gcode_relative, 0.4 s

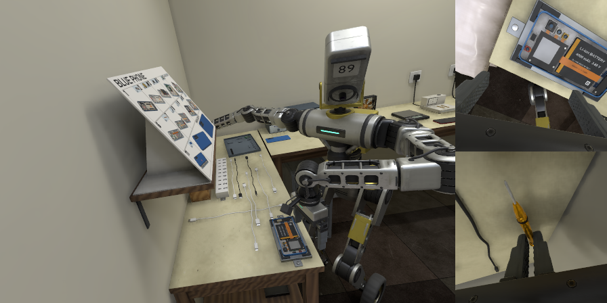R 185 -888 32, -6 -62 -78, 93 -31 17, 8. L 444 119 67, 0 0 -100, -38 -93 0, 110. Base. Camera 899 425 612, -51 -75 -41, -77 62 -17

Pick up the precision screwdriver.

T1 G91 G1 X-2.2 Y4.2 Z15.2 A0.0 B0.0 C0.0 S5.9
